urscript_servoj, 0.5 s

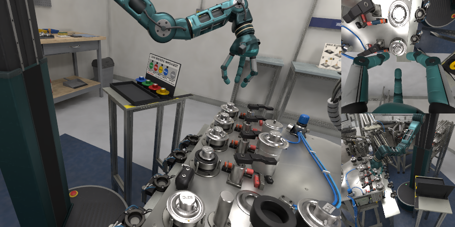R joints -5 47 68 -35 -94 -125, 638 -13 151, 0 0 -100, -51 86 0, 45, tips 0 -32 152, 26 15 152, -27 15 152. Torso joints 777. Base. Camera 313 -699 338, 13 89 -43, 99 -9 10
servoj([-0.0919, 0.8163, 1.1918, -0.6192, -1.6471, -2.1807])
rq_move(177)
set_thumb([0.000, -0.032, 0.152])
set_index([0.026, 0.015, 0.152])
set_middle([-0.027, 0.015, 0.152])
set_torso([0.777])
set_base([0.000, 0.000, 0.0000])

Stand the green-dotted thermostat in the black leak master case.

servoj([-0.0967, 0.8024, 1.1244, -0.6171, -1.5806, -2.1327])
rq_move(176)
set_thumb([0.000, -0.031, 0.152])
set_index([0.027, 0.015, 0.152])
set_base([0.000, 0.000, -0.0005])
